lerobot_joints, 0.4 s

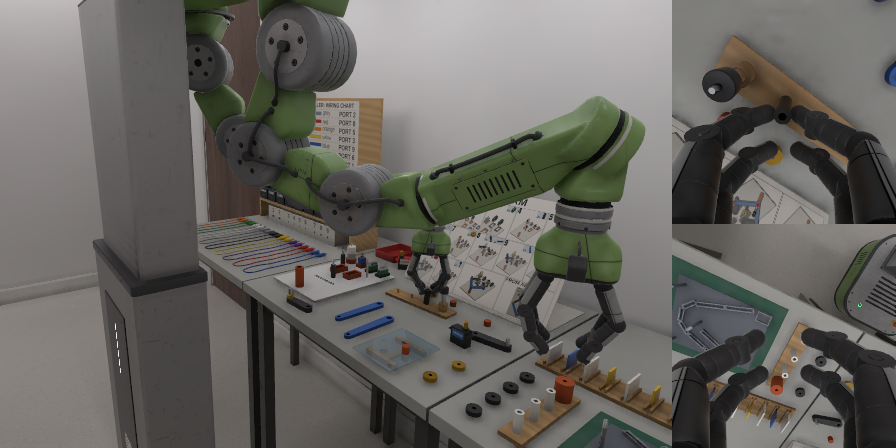R joints 66 -25 84 57 113 156 -70, 236 -550 196, 0 0 -100, -45 89 0, 30, tips 18 -23 146, 18 23 147, -18 23 147, -18 -23 147. L joints -33 27 14 56 140 119 122, 517 -87 45, 0 0 -100, -63 77 0, 11, tips 18 12 147, 18 -15 147, -18 -13 146, -18 14 146. Torso joints 748. Base. Camera -312 -790 480, 59 77 -25, 80 -60 2
{"right_j1.pos": 66.3, "right_j2.pos": -24.9, "right_j3.pos": 84.0, "right_j4.pos": 57.0, "right_j5.pos": 113.2, "right_j6.pos": 156.1, "right_j7.pos": -70.1, "right_grip.pos": 24, "right_thumb_x.pos": 18.4, "right_thumb_y.pos": -23.0, "right_thumb_z.pos": 146.4, "right_index_x.pos": 18.4, "right_index_y.pos": 22.7, "right_index_z.pos": 146.7, "right_middle_x.pos": -18.4, "right_middle_y.pos": 22.7, "right_middle_z.pos": 146.7, "right_ring_x.pos": -18.4, "right_ring_y.pos": -22.7, "right_ring_z.pos": 146.7, "left_j1.pos": -33.0, "left_j2.pos": 26.5, "left_j3.pos": 14.1, "left_j4.pos": 55.8, "left_j5.pos": 140.0, "left_j6.pos": 118.6, "left_j7.pos": 122.1, "left_grip.pos": 9, "left_thumb_x.pos": 18.2, "left_thumb_y.pos": 12.4, "left_thumb_z.pos": 147.2, "left_index_x.pos": 18.4, "left_index_y.pos": -15.0, "left_index_z.pos": 146.8, "left_middle_x.pos": -18.4, "left_middle_y.pos": -12.8, "left_middle_z.pos": 146.4, "left_ring_x.pos": -18.4, "left_ring_y.pos": 13.8, "left_ring_z.pos": 146.2, "t1.pos": 748.2, "forward.pos": 0.0, "left.pos": 0.0, "turn_left.pos": 0.0}

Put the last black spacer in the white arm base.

{"right_j1.pos": 66.3, "right_j2.pos": -24.9, "right_j3.pos": 84.0, "right_j4.pos": 57.0, "right_j5.pos": 113.2, "right_j6.pos": 156.1, "right_j7.pos": -70.1, "right_grip.pos": 24, "right_thumb_x.pos": 18.4, "right_thumb_y.pos": -23.0, "right_thumb_z.pos": 146.4, "right_index_x.pos": 18.4, "right_index_y.pos": 22.8, "right_index_z.pos": 147.0, "right_middle_x.pos": -18.4, "right_middle_y.pos": 22.8, "right_middle_z.pos": 147.0, "right_ring_x.pos": -18.4, "right_ring_y.pos": -22.8, "right_ring_z.pos": 147.0, "left_j1.pos": -33.0, "left_j2.pos": 26.5, "left_j3.pos": 14.0, "left_j4.pos": 55.8, "left_j5.pos": 140.0, "left_j6.pos": 118.6, "left_j7.pos": 122.1, "left_grip.pos": 10, "left_thumb_x.pos": 18.7, "left_thumb_y.pos": 12.9, "left_thumb_z.pos": 146.4, "left_index_x.pos": 18.4, "left_index_y.pos": -16.1, "left_index_z.pos": 146.4, "left_middle_x.pos": -18.4, "left_middle_y.pos": -5.0, "left_middle_z.pos": 146.5, "left_ring_x.pos": -18.4, "left_ring_y.pos": 7.6, "left_ring_z.pos": 146.3, "t1.pos": 748.2, "forward.pos": 0.2, "left.pos": 0.0, "turn_left.pos": 0.0}
